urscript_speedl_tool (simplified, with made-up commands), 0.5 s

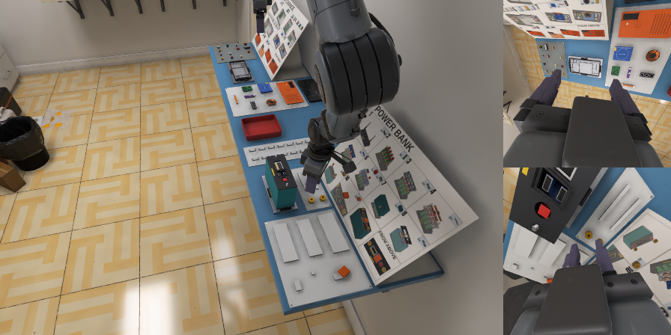R 179 708 594, 0 100 0, 49 0 87, 32. L 30 508 1283, 4 93 36, 4 35 -93, 94. Base. Camera 1622, 0 73 68, 100 0 0

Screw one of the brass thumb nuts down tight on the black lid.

right: speedl(in_tool([-0.011, 0.001, 0.081, 0.00, 0.01, -0.36]), a=5)
right: rq_move(169)
left: speedl(in_tool([0.000, 0.000, 0.000, 0.00, 0.00, 0.00]), a=5)
left: rq_move(0)
set_base([0.000, 0.000, 0.000])
